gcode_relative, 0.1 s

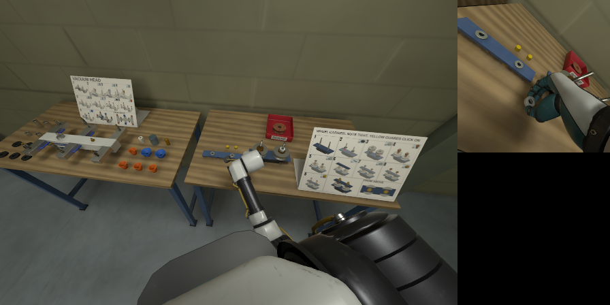R 456 -285 24, 0 -1 -100, 89 -47 1, 16, tips 15 29 124, 24 63 126, 6 59 125, -10 40 61, -21 40 56. Base. Head -22 50. Camera 63 -32 692, 60 -24 -77, -37 -93 0

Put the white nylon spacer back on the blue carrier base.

G91 G1 X0.1 Y-0.4 Z11.4 A0.0 B0.0 C0.0 S1.3
M100 (little) -0.3 -0.1 -1.1
